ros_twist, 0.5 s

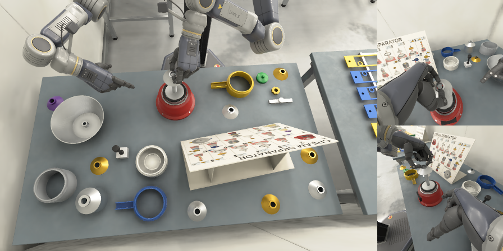R 546 -200 172, -53 27 -80, 54 84 -8, 72, tips 15 -12 123, 15 106 124, 6 43 74, -10 40 66, -21 39 59. L 534 -11 210, 18 -43 -89, -93 -37 -1, 12, tips 17 -27 106, 18 -63 108, 6 -44 67, -10 -41 60, -21 -40 54. Base. Camera 900 96 791, -33 -4 -94, -17 98 2

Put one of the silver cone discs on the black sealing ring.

right_twist: {linear: {x: 0.000, y: 0.000, z: 0.000}, angular: {x: 0.00, y: 0.00, z: 0.00}}
right_gripper: {position: 0.072}
right_thumb: {thumb_x: 0.000, thumb_y: 0.000, thumb_z: 0.000}
right_index: {index_x: 0.000, index_y: 0.000, index_z: 0.000}
right_middle: {middle_x: 0.000, middle_y: 0.000, middle_z: 0.000}
right_ring: {ring_x: 0.000, ring_y: 0.000, ring_z: 0.000}
right_little: {little_x: 0.000, little_y: 0.000, little_z: 0.000}
left_twist: {linear: {x: -0.002, y: 0.001, z: -0.161}, angular: {x: 0.00, y: 0.00, z: 0.00}}
left_gripper: {position: 0.009}
left_thumb: {thumb_x: 0.000, thumb_y: 0.000, thumb_z: 0.000}
left_index: {index_x: 0.000, index_y: 0.000, index_z: 0.000}
left_middle: {middle_x: 0.000, middle_y: 0.000, middle_z: 0.000}
left_ring: {ring_x: 0.000, ring_y: 0.000, ring_z: 0.000}
left_little: {little_x: 0.000, little_y: 0.000, little_z: 0.000}
cmd_vel: {linear: {x: 0.000, y: 0.000}, angular: {z: 0.000}}
